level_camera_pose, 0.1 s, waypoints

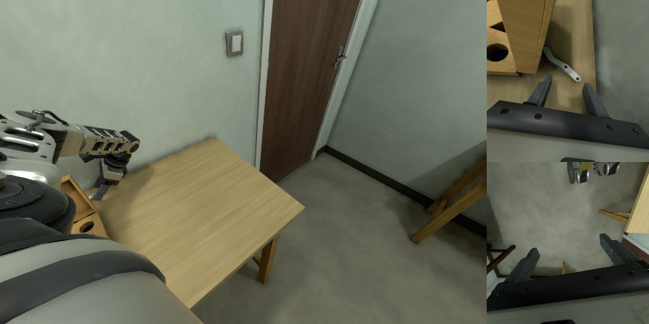R 392 73 -35, 0 100 0, -82 0 57, 110. L -505 506 420, -59 71 -39, -55 0 84, 56. Base. Head 34 42. Camera 539, 0 66 75, 100 0 0
R598518241500600500418500557110 L374626355441571461445500584056 B500500500 E500500

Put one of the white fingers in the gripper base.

L369630352441571462445500584056 B499500500 E500499
